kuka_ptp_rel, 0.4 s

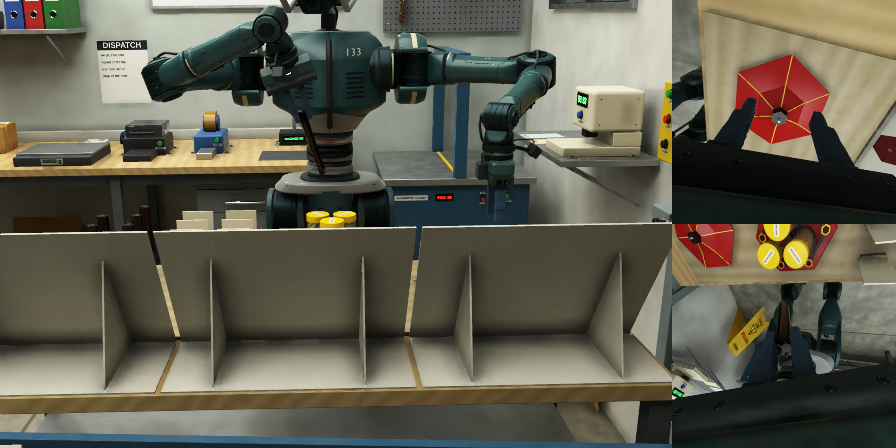R joints 89 30 -67 98 -66 102 68, 392 -61 383, -28 28 -92, 8 -95 -31, 15. L joints 92 65 -106 99 -91 76 -57, 450 358 171, 0 0 -100, 100 -1 0, 62. Torso joints 498. Base. Camera 2002 -12 597, -96 1 -28, 2 100 -1

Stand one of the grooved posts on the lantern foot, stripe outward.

R: PTP_REL {A1 12.43, A2 -1.85, A3 -14.61, A4 0.32, A5 -9.31, A6 -1.30, A7 4.28}
R: GRIP(0.0)
L: PTP_REL {A1 -0.10, A2 -0.08, A3 -0.06, A4 -0.07, A5 -0.05, A6 -0.14, A7 0.02}
